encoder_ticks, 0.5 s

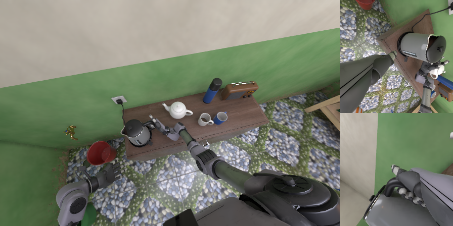R joints 14 -5 46 128 -63 -44, 492 39 972, 7 96 28, 99 -11 13, 0, tips 65 95 80, 21 36 71, 5 37 69, -11 34 60, -26 33 54. L joints -27 44 135 74 -68 107, 298 189 1055, 0 -99 -15, -24 -14 96, 28, tips 56 -104 74, 30 -140 101, 5 -153 102, -20 -144 98, -45 -123 84. Torso joints 612. Base. Head -23 66. Camera 214 -23 1702, 38 -16 -91, -39 -92 0
2209,1991,2569,3499,1330,1546,0,65,95,80,21,36,71,5,37,69,-11,34,60,-26,33,54,1736,2553,3585,2896,1280,3265,28,56,-104,74,30,-140,101,5,-153,102,-20,-144,98,-45,-123,84,612,0,0,2048,1786,2797

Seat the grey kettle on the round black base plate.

2230,1992,2514,3523,1304,1522,0,65,95,80,21,36,68,5,40,67,-11,38,59,-26,36,51,1736,2555,3585,2896,1281,3265,28,56,-104,74,31,-143,98,5,-153,102,-20,-145,97,-44,-124,84,612,0,0,2048,1786,2797
